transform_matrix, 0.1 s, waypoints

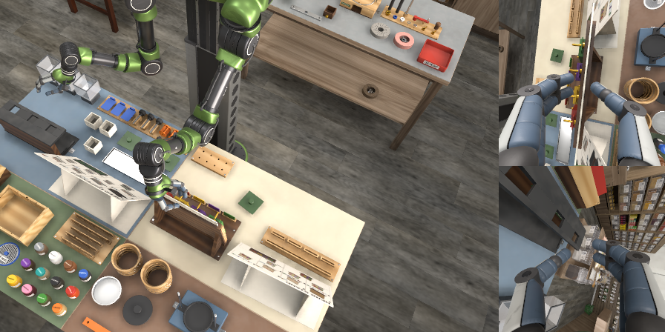R 444 -527 1057, 66 -55 -50, 38 -32 86, 32, tips 0 -25 145, 12 23 146, -12 24 147. L 638 304 1203, -26 45 -85, 96 3 -28, 25, tips 0 22 145, 12 -20 146, -12 -20 146. Base. Camera 1132 732 2602, -46 -17 -87, -48 88 8
right matrix: 0.641 0.384 0.664 0.444 0.767 -0.324 -0.554 -0.527 0.002 0.865 -0.502 1.057; gripper: 0.032; thumb: 0.000 -0.025 0.145; index: 0.012 0.023 0.146; middle: -0.012 0.024 0.147
left matrix: 0.097 0.960 -0.261 0.638 0.890 0.033 0.454 0.304 0.445 -0.277 -0.852 1.203; gripper: 0.025; thumb: 0.000 0.022 0.145; index: 0.012 -0.020 0.146; middle: -0.012 -0.020 0.146
base: 0.000 0.000 0.000

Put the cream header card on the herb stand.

right matrix: 0.636 0.390 0.665 0.443 0.771 -0.318 -0.551 -0.526 -0.003 0.864 -0.503 1.058; thumb: 0.000 -0.025 0.146
left matrix: 0.104 0.955 -0.278 0.622 0.893 0.033 0.449 0.338 0.438 -0.295 -0.849 1.225; gripper: 0.050; thumb: 0.000 0.034 0.145; index: 0.012 -0.033 0.146; middle: -0.012 -0.034 0.146
